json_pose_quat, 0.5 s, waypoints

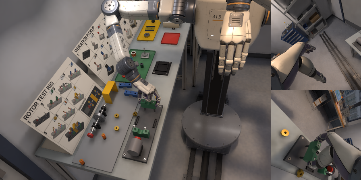R 413 -323 84, 34 0 -94, 0 100 0, 72, tips 15 4 125, 24 91 126, 6 91 125, -10 43 56, -22 41 51. L 508 -7 487, 0 0 -100, -100 0 0, 96, tips 15 12 123, 21 -106 124, 4 -106 125, -13 -107 122, -28 -104 102. Base. Camera 1068 -37 948, -61 -32 -73, -30 94 -16
{"right": {"position": [0.413, -0.323, 0.084], "rotation": [0.174, -0.001, 0.985, 0.002], "gripper": 0.072, "thumb": [0.015, 0.004, 0.125], "index": [0.024, 0.091, 0.126], "middle": [0.006, 0.091, 0.125], "ring": [-0.010, 0.043, 0.056], "little": [-0.022, 0.041, 0.051]}, "left": {"position": [0.508, -0.007, 0.487], "rotation": [0.000, -0.707, 0.707, 0.000], "gripper": 0.096, "thumb": [0.015, 0.012, 0.123], "index": [0.021, -0.106, 0.124], "middle": [0.004, -0.106, 0.125], "ring": [-0.013, -0.107, 0.122], "little": [-0.028, -0.104, 0.102]}, "base": [0.000, 0.000, 0.000]}

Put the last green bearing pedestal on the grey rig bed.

{"right": {"position": [0.413, -0.323, 0.071], "rotation": [0.174, 0.000, 0.985, 0.002], "gripper": 0.057, "thumb": [0.016, 0.040, 0.120], "index": [0.023, 0.073, 0.125], "middle": [0.006, 0.074, 0.123], "little": [-0.021, 0.041, 0.051]}}
